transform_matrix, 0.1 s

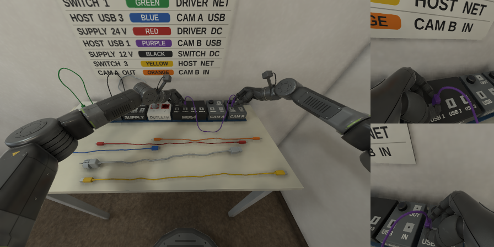R 697 -255 93, 3 66 -75, 100 -5 0, 4, tips 15 34 124, 15 62 126, 7 44 65, -10 42 58, -21 41 52. L 694 8 85, 1 -71 -71, -100 0 -1, 5, tips 15 -34 124, 15 -62 125, 7 -45 65, -10 -42 58, -21 -41 53. Base. Head 0 35. Camera 166 -1 465, 71 0 -70, 0 -100 0
right matrix: 0.040 0.999 0.035 0.697 0.751 -0.053 0.658 -0.255 0.659 0.000 -0.752 0.093; gripper: 0.004; thumb: 0.015 0.034 0.124; index: 0.015 0.062 0.126; middle: 0.007 0.044 0.065; ring: -0.010 0.042 0.058; little: -0.021 0.041 0.052
left matrix: -0.009 -1.000 0.012 0.694 -0.708 -0.002 -0.706 0.008 0.706 -0.015 -0.708 0.085; gripper: 0.005; thumb: 0.015 -0.034 0.124; index: 0.015 -0.062 0.125; middle: 0.007 -0.045 0.065; ring: -0.010 -0.042 0.058; little: -0.021 -0.041 0.053
base: 0.000 0.000 0.000
head: 0.002 0.611

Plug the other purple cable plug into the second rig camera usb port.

right matrix: 0.041 0.999 0.036 0.697 0.751 -0.054 0.658 -0.255 0.659 0.000 -0.752 0.091; gripper: 0.000; thumb: 0.016 0.040 0.122; index: 0.016 0.054 0.123; ring: -0.010 0.042 0.057
left matrix: -0.010 -1.000 0.013 0.695 -0.708 -0.002 -0.706 0.008 0.706 -0.016 -0.708 0.081; gripper: 0.000; thumb: 0.016 -0.038 0.123; index: 0.016 -0.057 0.124; middle: 0.007 -0.045 0.066
